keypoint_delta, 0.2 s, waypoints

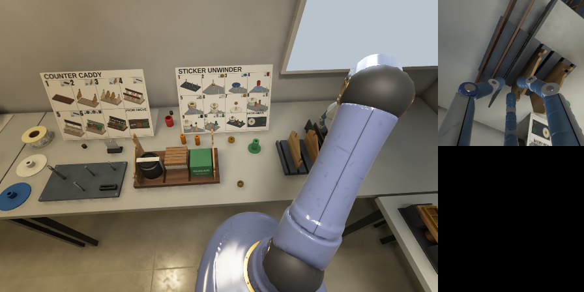R 431 596 513, 6 100 0, -100 6 -6, 24, tips 0 -20 146, 17 10 147, -17 10 147. Base. Camera 742, 0 80 60, 100 0 0

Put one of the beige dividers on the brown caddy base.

R469491505495501498504500498t500500500i500500500m500500500 B500500500
